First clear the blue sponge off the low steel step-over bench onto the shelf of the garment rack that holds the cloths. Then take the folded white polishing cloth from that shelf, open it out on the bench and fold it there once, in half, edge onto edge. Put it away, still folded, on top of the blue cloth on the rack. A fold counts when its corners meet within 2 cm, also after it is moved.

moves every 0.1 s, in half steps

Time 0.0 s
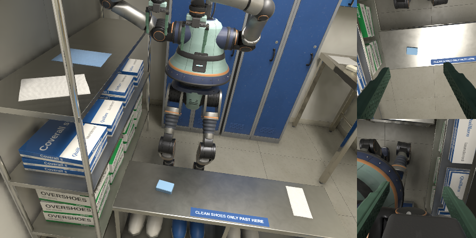C535 R484591561500600499400500509080e422562580 L526593510500600500600500490080e596545523

hold
R500506500 L500506500
R500520500e500518500 L500520500e500518500
R500536500e500536500 L500536500e500536500
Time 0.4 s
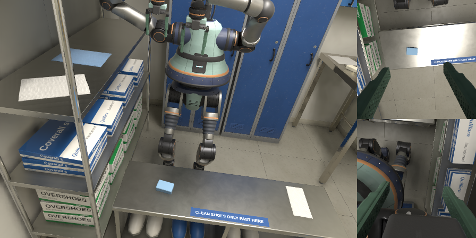C535 R484595561500600499400500509080e422563580 L526596510500600500600500490080e596547522

R500544500e500544500 L500544500e500544500
R500544500e500544500 L500544500e500544500
R500534500e502538499 L500534500e499540503
R500520500e502524499 L500520500e499526503
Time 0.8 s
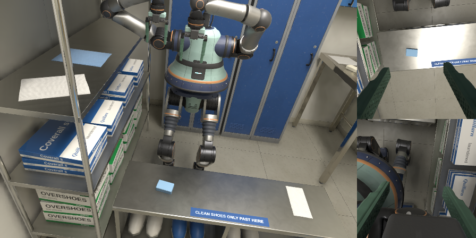C535 R484603561500600500400500509080e422573580 L526605510500600501600500490080e596556523

hold
hold
hold
hold
hold
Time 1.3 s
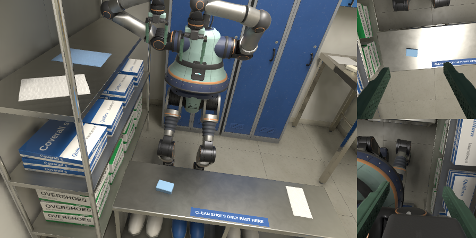C535 R484603561500600499400500509080e422574580 L526605510500600500600500490080e596557523

R503498497
R506496489501504497500
R512496476504508494500
R518496463505512491500
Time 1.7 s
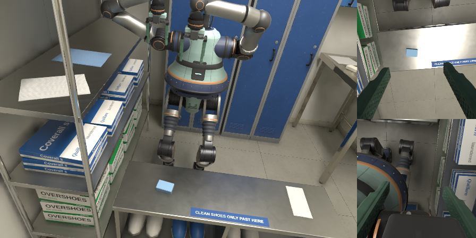C535 R486602557503600502401503513080e423573579 L526605510500600500600500490080e596557523

R524494452507516491500
R528496440508520488500e513492456
R533502425508524488500e515496447
R534510411508528488500e518498441
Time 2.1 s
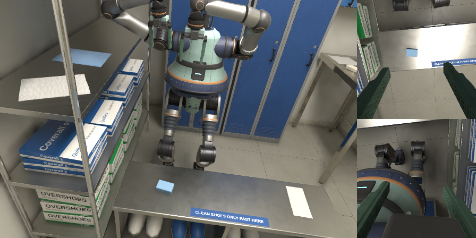C535 R493602542512599507405510530080e426571569 L526605510500600500600500490080e596557523

R536520400510532487500e522504435
R536534391513536489500e524510430
R533552384512538491500e526520425
R532568380511538496500e529528422
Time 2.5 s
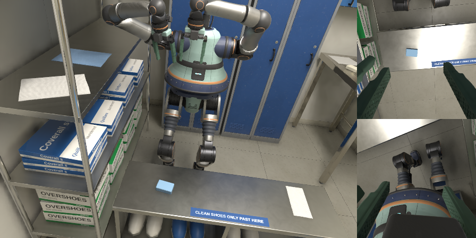C535 R500611517522597512418512556080e431573554 L526605510500600500600500490080e596557523

R530588381512540497500e534538422
R527604384511542500500e535548426
R522618388510552509500e541554426
R521620401508564520500e546552432
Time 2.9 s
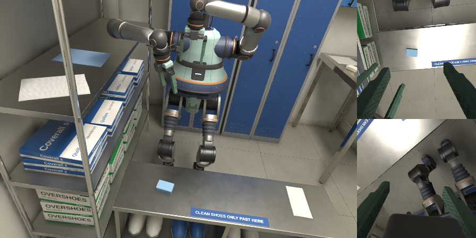C535 R506635492522597513443502582080e440583536 L526605510500600500600500490080e596557523

R520612419503566525500e549552440
R520604432499564524500e547548451
R518596441497558520500e546548458
R518588452497552519500e542548466
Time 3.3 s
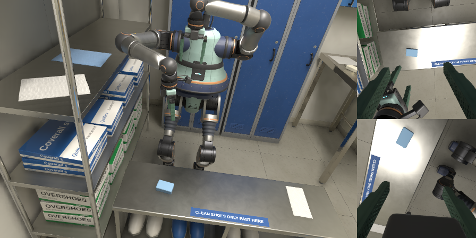C535 R510658478510599507486494599080e451594524 L526605510500600500600500490080e596557523

R519580462495546515500e542542470
R519570471494540513500e538540476
R517558478494532511500e530536484
R515548483495526509500e527528487
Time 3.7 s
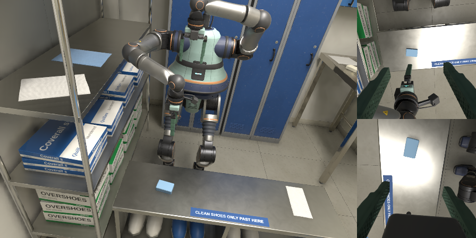C535 R514673472502600502515498599080e460603519 L526605510500600500600500490080e596557523

R511536489495518504500e520520490
R506522493497512503500e509514496
R503508497
hold
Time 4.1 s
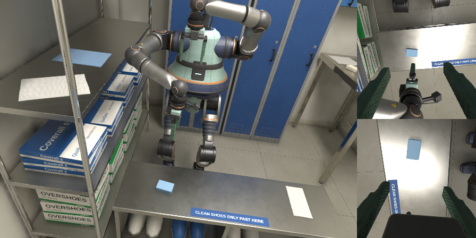C535 R516677471500600500523500597080e463607518 L526605510500600500600500490080e596557523

R500500500
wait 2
R500502500 L500502500
R500508500e498508501 L500508500e500508500
R500518500e498516501 L500516500e500516500
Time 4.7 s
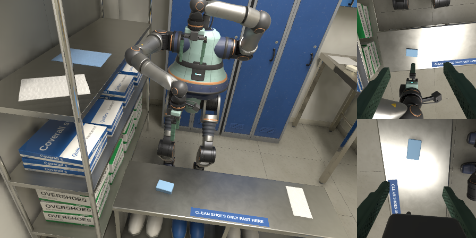C535 R516678471500600500522500597080e463607518 L526606510500600500600500490080e596558523

R500526500e498526501 L500526500e500526500
R500532500e498534501 L500534500e500534500
R500540500e498540501 L500540500e500540500
R500548500e498544501 L500546500e501544497
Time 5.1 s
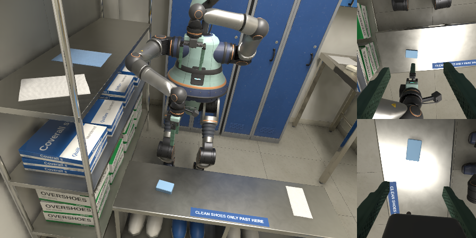C535 R515686471500600500522500597080e463615518 L526614510500600500600500490080e596565523

R500552500e500546500 L500552500e503544497
R500546500e500542500 L500546500e502542499
R500540500e498540501 L502542499e500542500
R500540500e498542501 L500540500e500542500
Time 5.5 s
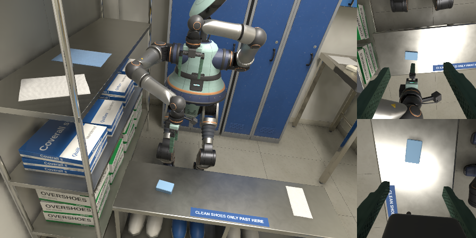C535 R515697471500600500522500597080e463624518 L526625511500600500600500490080e596575522

R500542500e498542501 L500540500e500540500
R500540500e498540501 L500538500e500540500
R500540500e498538501 L500540500e500540500
R500538500e498538501 L500540500e500540500
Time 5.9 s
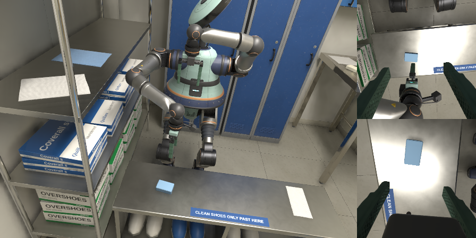C535 R515706471500600500522500597080e463634518 L526634510500600500600500490080e596584522

R500540500e498540501 L500542500e500542500
R500540500e498540501 L500540500e500542500
R500542500e500542500 L500540500e500542500
R500542500e500542500 L500542500e500542500
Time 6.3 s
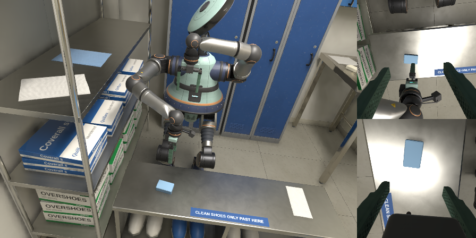C535 R515715471500600500522500597080e463643518 L526643510500600500600500490080e596593522

R500540500e500542500 L500540500e500540500
R500540500e500542500 L500542500e500540500
R500540500e498540501 L500538500e500540500
R500540500e500540500 L500540500e500540500
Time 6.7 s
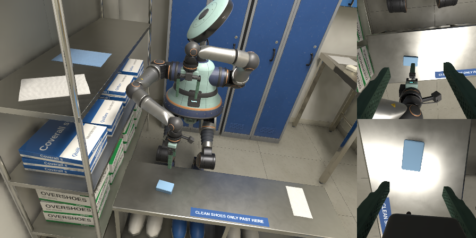C535 R515724471500600500522500597080e463652518 L526652510500600500600500490080e596602522

R500540500e500538500 L500540500e500540500
R500538500e500538500 L500540500e500540500
R500540500e500540500 L500540500e500540500
R500538500e498540501 L500538500e500540500
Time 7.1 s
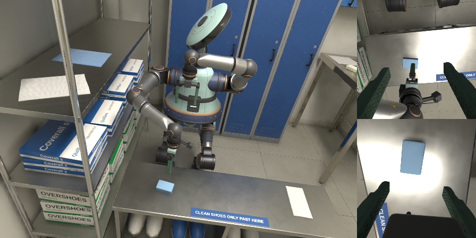C535 R515733471500600500522500597080e463661518 L526661510500600500600500490080e596611522

R500540500e498540501 L500540500e500540500
R500540500e500540500 L500538500e500540500
R500540500e500540500 L500540500e500540500
R500538500e500538500 L500538500e499538503
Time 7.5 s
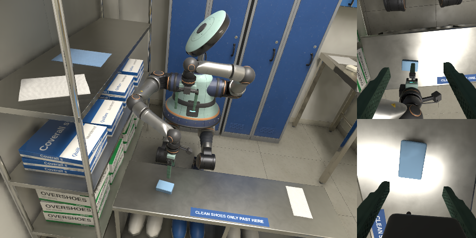C535 R515741471500600500522500597080e463670518 L526670510500600501600500490080e596620522

R500530500e498536501 L500530500e497536503
R502520499e498528501 L500520500e497530503
R499512498 L500514500e499518503
R500506500
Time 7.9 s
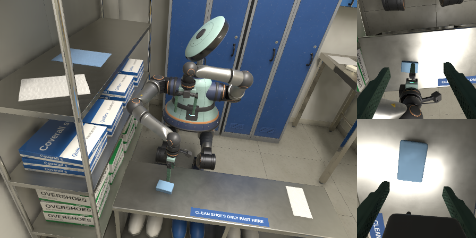C535 R515745471500600500522500597080e463676518 L526674510500600501600500490080e596626523

R500502500
hold
hold
R496514500500502500500 L516506496501492502500
R490528497 L532510489503484501500
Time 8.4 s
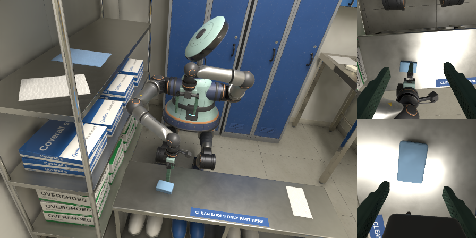C535 R515747471500600500523500597080e463676518 L529674510499600501600501495080e598626522

R485538495500502500500 L549516483503478503500
R483542496499504498500 L561520480504472505500
R483550496 L568522477504468505500
R483554494500504500500 L568522475506466504500e572510502
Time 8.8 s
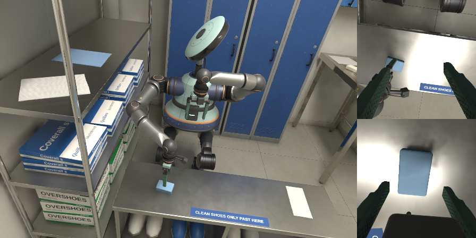C535 R511757469500600500525500597080e461681519 L542678505496600503599504516080e612628521

R485554495 L568522475506466504500
R493550498 L568522477504468505500
R496544500 L568522477504468505500
R497540499498502501500 L567520478506468504500
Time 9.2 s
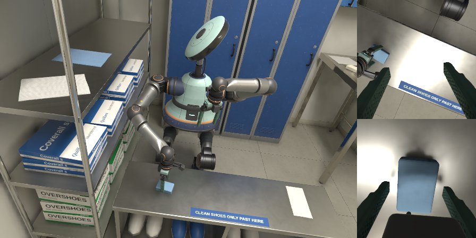C535 R509768469500600500526500596080e462687519 L557683500490599505591506541080e627632522

R497536499 L553516481503474503500
R500530500 L535512486503482501500e530506512
R500518500 L519508493
L506502498
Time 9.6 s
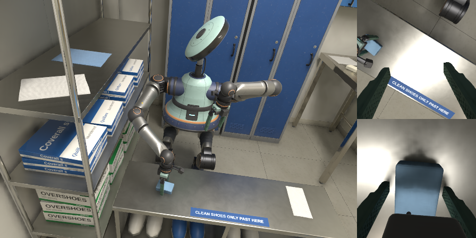C535 R509773469500600500527500596080e463690519 L564685498489599506586507551080e635634525

R500500500
hold
R500500500500500500468 L502500499500498500500
L511504496500494500500
L523508493501488502500
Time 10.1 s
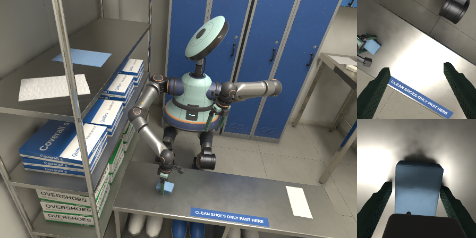C535 R509773469500600500527500596068e463690519 L565686497489599506585507553080e636635525

L534512489503484503500
R500496500 L544514485503480503500
R500482500 L549516483503476503500
R499462498 L553516481503476503500
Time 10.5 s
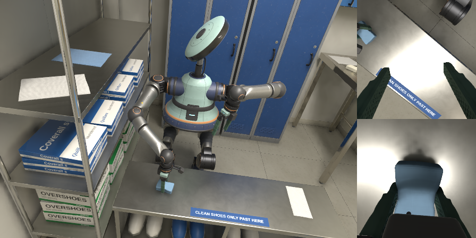C535 R509771469500600500527500596050e463689519 L574688494485599506576507565080e644639527

R500438496 L553518481503474503500
R497418493 L553518481503474503500e537516522
R497410488 L555516481503474503500e532516522
R496410484 L553516481503474503500e531520520
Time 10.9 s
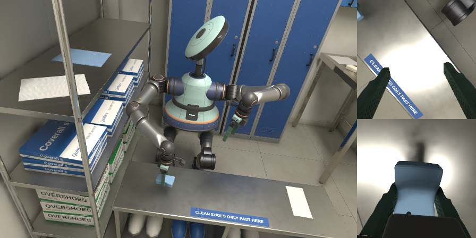C535 R509755467500600499527501596050e461681519 L586692490482598505561507579080e652643532

R496410478 L555516481504474505500e530520521
R494408474 L555516481503474503500
R494410474 L552516479503474503500
R494412474 L550518480503476503500
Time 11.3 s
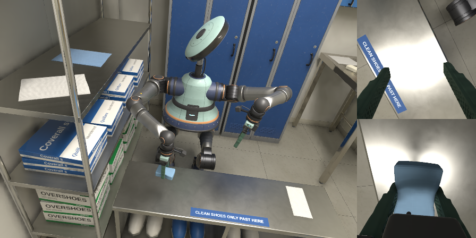C535 R508735462500600500527500596050e462671518 L598696485478597504544506590080e658648536

R494414474500498500500 L551516482503476503500
R494416474 L547514483503478503500
R496430480 L538512487503482501500
R499452486 L528510489503486501500
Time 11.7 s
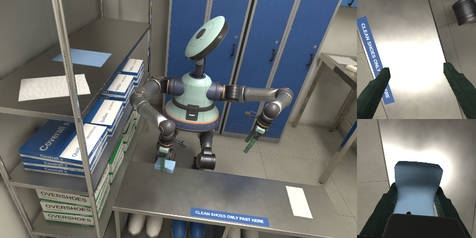C535 R507717457501600500526500597050e467664517 L608699482475597503529505596080e662652539

R497476493 L515506494
L506502498500498500500
hold
hold
R500502500
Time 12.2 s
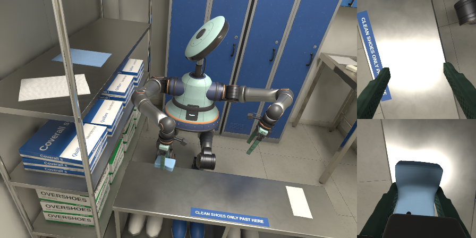C535 R507714457500600500526500597050e469662517 L610700481474597502526504597080e663653540

hold
hold
R500502500
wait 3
R499498498
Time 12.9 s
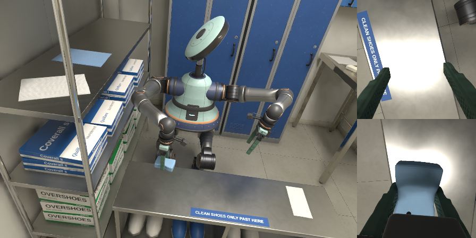C535 R506714456500600500526500597050e469662517 L610700481474597502526504597080e663653540

R499494498e503488501 L500494500e501490502
R500486500e502482499 L500488500e501482502
R500480500e500478500 L500480500e500478500
R500476500e500474500 L500476500e500474500
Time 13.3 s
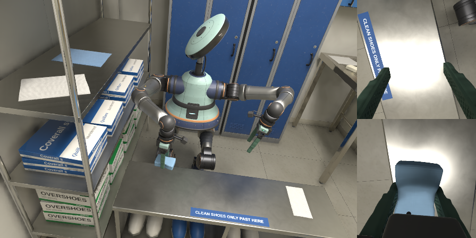C535 R506711456500600500526500597050e469659517 L610696481474597502526505597080e663649540

R500470500e500468500 L500470500e500468500
R500462500e500462500 L500462500e500462500
R500458500e500460500 L500458500e500460500
R500452500e502458499 L500454500e500458500
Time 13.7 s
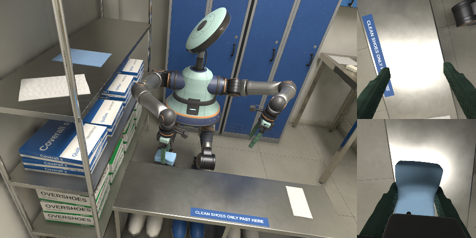C535 R506702456500600500526500597050e469651517 L610687481474597502526505597080e663641540

R500450500e503454501 L500450500e500456500
R500454500e502456499 L500452500e500458500
R500456500e502458499 L500456500e500458500
R500458500e502458499 L500460500e500458500
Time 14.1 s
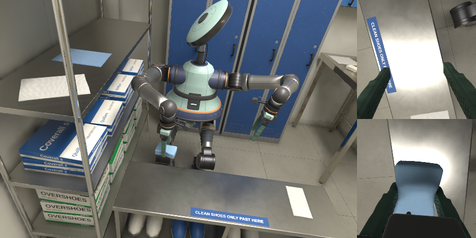C535 R506691456500600500526500597050e469641517 L610677481474597502526504597080e662632540

R500460500e500460500 L500460500e500460500
R500462500e500462500 L500462500e500460500
R500464500e500462500 L500464500e500462500
R500462500e500462500 L500462500e500462500
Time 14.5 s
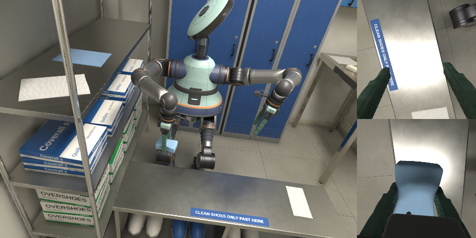C535 R506683456500600500526500597050e469633517 L610668481474597502526505597080e662623540

R500462500e500462500 L500462500e500462500
R500462500e500462500 L500462500e500462500
R500462500e500462500 L500464500e500462500
R500462500e500462500 L500464500e500464500
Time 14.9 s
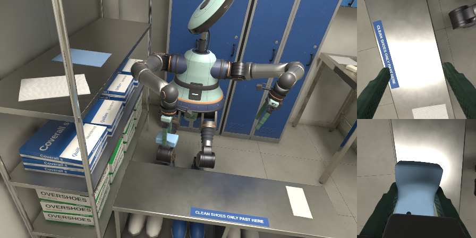C535 R506674456500600500526500597050e469624517 L610660481474597502526504597080e662615540

R500462500e500462500 L500462500e500464500
R500466500e500464500 L500464500e500464500
R500464500e500464500 L500464500e500464500
R500466500e500466500 L500466500e500464500
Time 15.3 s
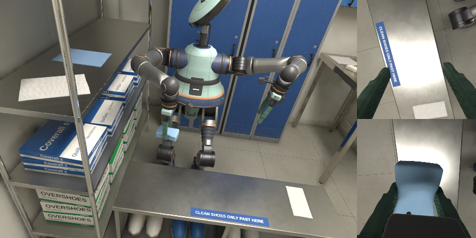C535 R506666456500600500526500597050e469616517 L610652481474597502526504597080e662607540

R500464500e500466500 L500464500e500464500
R500464500e500464500 L500462500e500464500
R500466500e500464500 L500466500e500464500
R500464500e500464500 L500466500e500464500
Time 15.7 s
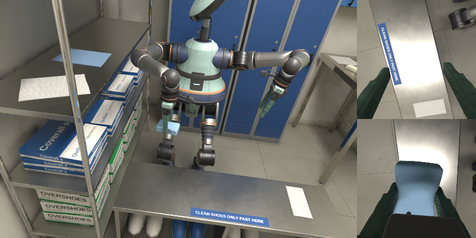C535 R506658456500600500526500597050e469608517 L610644481474597502526504597080e662599540

R500462500e500464500 L500462500e500464500
R500466500e500464500 L500464500e502464499
R500462500e500460500 L500462500e500462500
R500462500e500462500 L500462500e500462500
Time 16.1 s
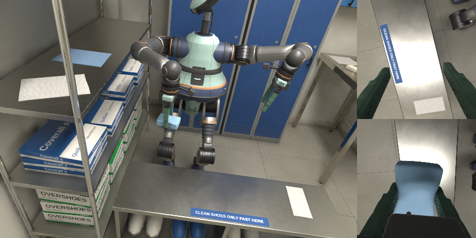C535 R506650456500600500526500597050e469600517 L610636481474597502526505597080e662590540

R500462500e500464500 L500462500e500462500
R500462500e500462500 L500464500e500462500
R500464500e500462500 L500464500e500464500
R500462500e500462500 L500462500e500464500
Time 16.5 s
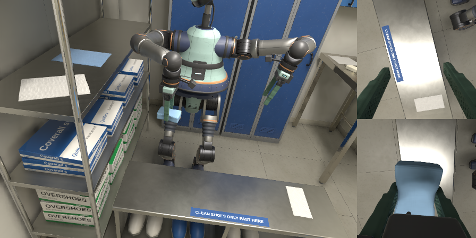C535 R506642456500600500526500597050e469591517 L610627481474597502526504597080e662582540

R500462500e500464500 L500464500e500462500
R500462500e500462500 L500462500e500462500
R500464500e500464500 L500462500e500462500
R500462500e500462500 L500462500e500462500
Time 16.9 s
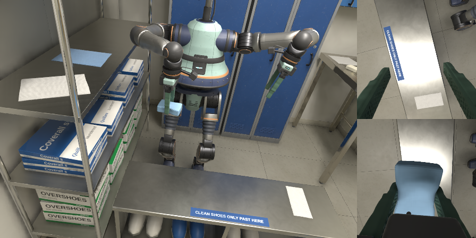C535 R506633456501600500526500597050e469583517 L610619481474597502526504597080e662574540

R501464502e500464500 L500464500e500464500
R500466500e500464500 L500466500e500466500
R500466500e500466500 L500466500e500466500
R500464500e500466500 L500466500e500466500
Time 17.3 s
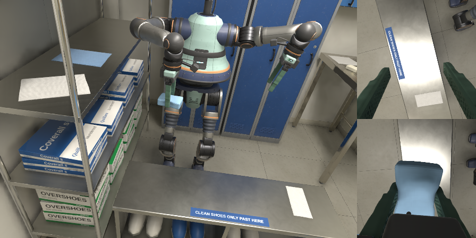C535 R507626456500600500526500597050e469575517 L610611481474597502526504597080e662566540

R500466500e500466500 L500466500e500466500
R500466500e500464500 L500464500e500464500
R500466500e500464500 L500466500e500464500
R500466500e500466500 L500468500e502466499
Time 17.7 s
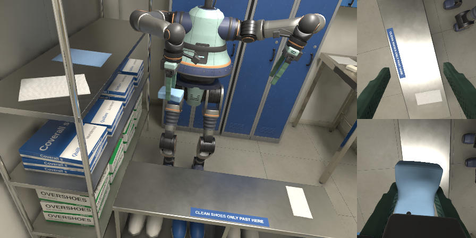C535 R507618456500600500526500597050e469567517 L610604481474597502526504597080e662558540

R500472500e499468498 L500474500e502466499
R500480500e497474499 L500480500e503472501
R500488500e500484500 L500486500e503484501
R500494500 Le500494500
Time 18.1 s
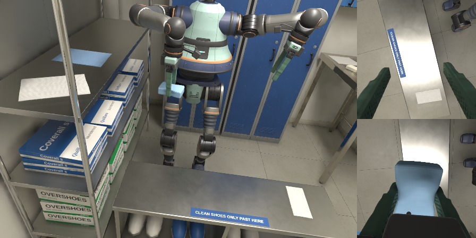C535 R506614456500600500526500597050e469562517 L610600481474597502526505597080e663552540

hold
hold
R496498501
R481500512
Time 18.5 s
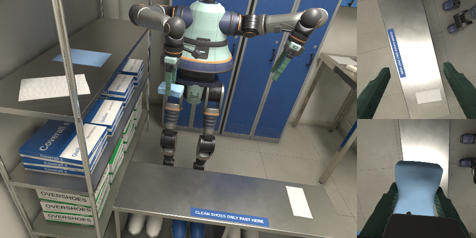C535 R506614457500600500526500597050e469562517 L610600481474597502526504597080e663552540

R460500524
R436500538
R420500547
R413502552
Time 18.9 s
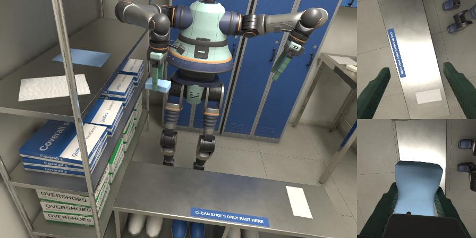C535 R491614465500600499526501597050e453562524 L610600481474597502526504597080e663552540

R412502554
R412502554
R411500552
R413500552
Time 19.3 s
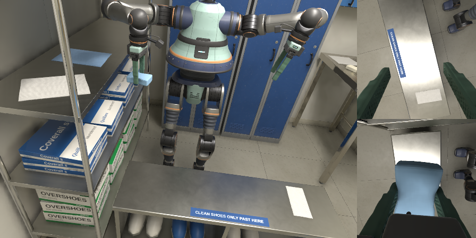C535 R471615477501600499526501597050e436563537 L610600481474597502526504597080e663552540

R414502554
R414502555
R417502557
R418502560503502501500
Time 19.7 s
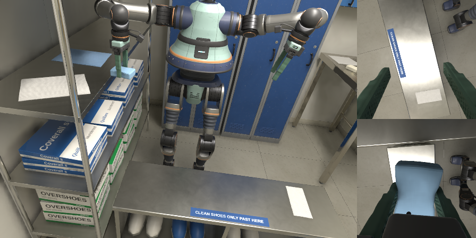C535 R452615489501600499526500596050e423566552 L610600481474597502526504597080e663552540

R423500565503504501500
R429500571500506500500
R433500576500506500500
R432500578501506502500
